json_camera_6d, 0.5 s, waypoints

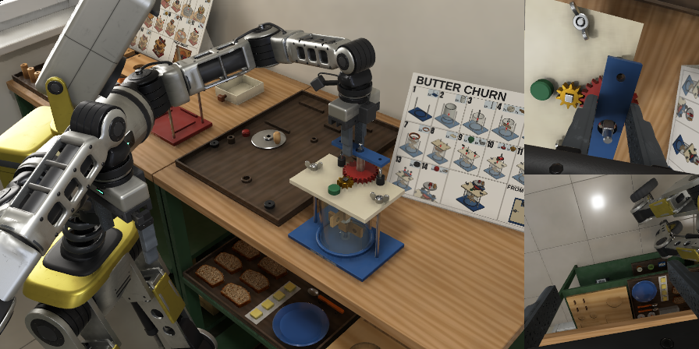R -212 100 989, 7 81 58, -71 -37 60, 110. L 196 -61 1337, 7 81 58, 72 -44 53, 30. Base. Camera 970, -7 -81 -58
{"right": {"position": [-0.212, 0.100, 0.989], "rotation": [-0.702, 0.452, -0.551, -0.709, -0.367, 0.603], "gripper": 0.110}, "left": {"position": [0.196, -0.061, 1.337], "rotation": [-0.691, -0.383, 0.613, 0.720, -0.444, 0.534], "gripper": 0.030}, "base": [0.000, 0.000, 0.000]}

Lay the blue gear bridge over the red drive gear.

{"right": {"position": [-0.212, 0.101, 0.989], "rotation": [-0.702, 0.452, -0.551, -0.709, -0.366, 0.603], "gripper": 0.110}, "left": {"position": [0.196, -0.058, 1.339], "rotation": [-0.691, -0.376, 0.617, 0.719, -0.445, 0.534], "gripper": 0.022}, "base": [0.000, 0.000, 0.000]}
